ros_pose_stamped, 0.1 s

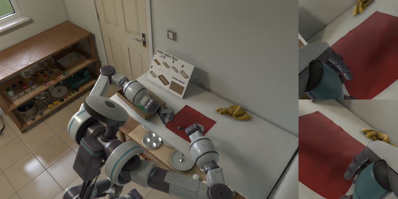R 646 -251 851, 0 3 -100, 98 18 0, 38, tips 21 29 153, 30 87 154, 6 87 154. L 633 4 849, 0 -3 -100, -99 12 0, 38, tips 21 -29 153, 30 -87 154, 6 -87 154. Base. Camera -260 -816 2293, 47 53 -71, 71 -70 -6
right_pose: {position: {x: 0.6464, y: -0.2508, z: 0.8513}, orientation: {x: -0.640, y: -0.768, z: -0.011, w: 0.012}}
right_gripper: {position: 0.0376}
right_thumb: {thumb_x: 0.0210, thumb_y: 0.0290, thumb_z: 0.1531}
right_index: {index_x: 0.0299, index_y: 0.0868, index_z: 0.1544}
right_middle: {middle_x: 0.0057, middle_y: 0.0872, middle_z: 0.1544}
left_pose: {position: {x: 0.6329, y: 0.0042, z: 0.8489}, orientation: {x: 0.664, y: -0.747, z: 0.011, w: 0.008}}
left_gripper: {position: 0.0376}
left_thumb: {thumb_x: 0.0213, thumb_y: -0.0292, thumb_z: 0.1532}
left_index: {index_x: 0.0299, index_y: -0.0872, index_z: 0.1543}
left_middle: {middle_x: 0.0058, middle_y: -0.0872, middle_z: 0.1544}
base: {forward: 0.0000, left: 0.0000, turn_left: 0.000}

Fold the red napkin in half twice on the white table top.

right_pose: {position: {x: 0.6793, y: -0.2447, z: 0.8523}, orientation: {x: -0.666, y: -0.746, z: -0.007, w: 0.013}}
right_gripper: {position: 0.0394}
right_thumb: {thumb_x: 0.0212, thumb_y: 0.0283, thumb_z: 0.1532}
right_index: {index_x: 0.0299, index_y: 0.0882, index_z: 0.1544}
right_middle: {middle_x: 0.0057, middle_y: 0.0879, middle_z: 0.1544}
left_pose: {position: {x: 0.6679, y: 0.0008, z: 0.8499}, orientation: {x: 0.690, y: -0.724, z: 0.006, w: 0.012}}
left_gripper: {position: 0.0395}
left_thumb: {thumb_x: 0.0213, thumb_y: -0.0282, thumb_z: 0.1532}
left_index: {index_x: 0.0300, index_y: -0.0884, index_z: 0.1543}
left_middle: {middle_x: 0.0058, middle_y: -0.0885, middle_z: 0.1544}
base: {forward: -0.0001, left: 0.0000, turn_left: 0.000}
